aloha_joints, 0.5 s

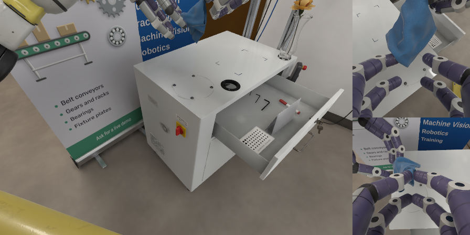R joints 142 6 -138 77 -11 35 -116, 864 98 1226, 41 58 -71, 82 -57 0, 0, tips 30 -8 235, 29 16 235, -29 11 236, -29 -8 236. L joints 89 38 -56 77 -78 88 -119, 862 241 1148, 22 -61 -77, -94 -34 0, 46, tips 30 36 234, 29 -36 234, -29 -34 235, -29 35 235. Torso joints 535. Camera 149 23 1402, 67 20 -71, 29 -96 0
[1.552, 0.670, -0.980, 1.338, -1.360, 1.528, -2.075, 0.23, 0.030, 0.036, 0.234, 0.029, -0.036, 0.234, -0.029, -0.034, 0.235, -0.029, 0.035, 0.235, 2.475, 0.105, -2.401, 1.344, -0.193, 0.604, -2.023, 0.00, 0.030, -0.008, 0.235, 0.029, 0.016, 0.235, -0.029, 0.011, 0.236, -0.029, -0.008, 0.236, 0.535]

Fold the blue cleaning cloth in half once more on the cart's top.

[1.552, 0.670, -0.980, 1.338, -1.360, 1.528, -2.075, 0.23, 0.030, 0.036, 0.235, 0.029, -0.035, 0.234, -0.029, -0.035, 0.235, -0.029, 0.035, 0.235, 2.475, 0.105, -2.401, 1.345, -0.193, 0.604, -2.023, 0.00, 0.029, 0.008, 0.227, 0.029, -0.006, 0.225, -0.029, -0.011, 0.225, -0.029, 0.015, 0.224, 0.535]
